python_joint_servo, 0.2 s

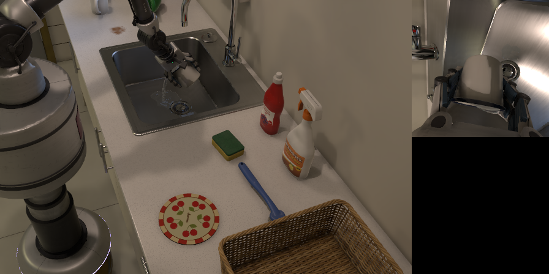R joints -19 61 104 1 -19 -80, 591 190 914, 53 17 -83, -83 -8 -55, 82. Torso joints 212. Camera 128 -1029 1879, 30 64 -71, 92 -38 4
arm.servo_j([-0.329, 1.069, 1.810, 0.018, -0.328, -1.398])
arm.gripper.move(0.082)
torso.move(0.212)

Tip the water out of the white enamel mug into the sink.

arm.servo_j([-0.328, 1.062, 1.850, 0.026, -0.412, -1.570])
arm.gripper.move(0.063)
